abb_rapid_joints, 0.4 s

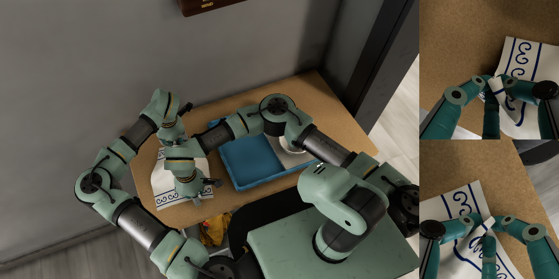R joints 92 -18 -97 80 -117 105 126, 361 187 19, -4 -8 -100, -48 88 -5, 18, tips 0 -18 147, 8 5 146, -20 11 146. L joints 88 37 -83 95 -135 111 -102, 563 198 61, 16 0 -99, -54 -84 -9, 2, tips 0 16 146, 5 2 148, -4 2 148. Torso joints 254. Base. Camera -74 246 1006, 53 -15 -84, -35 -94 -5
T_ROB_R: MoveAbsJ [92.3,-18.3,-96.7,80.5,-117.0,105.4,126.2], vmax, fine, tool0;
T_ROB_R: g_MoveTo 17.7;
T_ROB_R: Set_thumb [0.0,-18.2,146.6];
T_ROB_R: Set_index [8.3,4.9,146.2];
T_ROB_R: Set_middle [-19.6,11.4,145.8];
T_ROB_L: MoveAbsJ [87.7,37.2,-83.0,95.5,-135.3,110.7,-101.5], vmax, fine, tool0;
T_ROB_L: g_MoveTo 1.8;
T_ROB_L: Set_thumb [0.0,16.5,145.8];
T_ROB_L: Set_index [5.3,1.8,148.2];
T_ROB_L: Set_middle [-4.2,1.8,147.6];
Set_torso [254.0];
Set_base [0.0,0.0,0.0];

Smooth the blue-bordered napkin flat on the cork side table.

T_ROB_R: MoveAbsJ [90.9,-15.1,-94.3,85.2,-118.8,102.1,129.3], vmax, fine, tool0;
T_ROB_R: g_MoveTo 41.5;
T_ROB_R: Set_thumb [0.0,-28.0,146.6];
T_ROB_R: Set_index [23.6,13.7,146.4];
T_ROB_R: Set_middle [-23.9,13.8,147.4];
T_ROB_L: g_MoveTo 15.2;
T_ROB_L: Set_thumb [0.0,3.5,139.6];
T_ROB_L: Set_index [-19.0,10.9,131.9];
T_ROB_L: Set_middle [18.2,11.2,132.1];
